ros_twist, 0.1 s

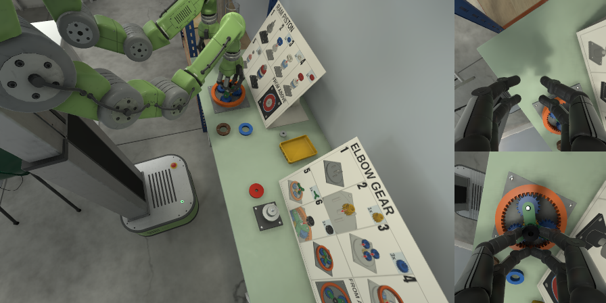R 514 78 75, 0 0 -100, 94 33 0, 22, tips 18 -18 147, 18 21 147, -18 7 143, -18 -6 143. L 488 271 96, 0 0 -100, 82 -57 0, 32, tips 18 24 147, 18 -24 147, -18 -24 147, -18 23 147. Base. Camera 288 -534 727, 16 44 -88, 95 -32 1

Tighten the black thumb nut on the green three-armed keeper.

right_twist: {linear: {x: -0.005, y: -0.007, z: 0.001}, angular: {x: 0.04, y: -0.07, z: -0.52}}
right_gripper: {position: 0.007}
right_thumb: {thumb_x: 0.000, thumb_y: 0.000, thumb_z: 0.000}
right_index: {index_x: 0.000, index_y: -0.011, index_z: 0.000}
right_middle: {middle_x: 0.000, middle_y: 0.000, middle_z: 0.000}
right_ring: {ring_x: 0.000, ring_y: 0.000, ring_z: 0.000}
left_twist: {linear: {x: 0.000, y: 0.000, z: 0.000}, angular: {x: 0.00, y: 0.00, z: 0.00}}
left_gripper: {position: 0.032}
left_thumb: {thumb_x: 0.000, thumb_y: 0.000, thumb_z: 0.000}
left_index: {index_x: 0.000, index_y: 0.000, index_z: 0.000}
left_middle: {middle_x: 0.000, middle_y: 0.000, middle_z: 0.000}
left_ring: {ring_x: 0.000, ring_y: 0.000, ring_z: 0.000}
cmd_vel: {linear: {x: 0.000, y: 0.000}, angular: {z: 0.00}}
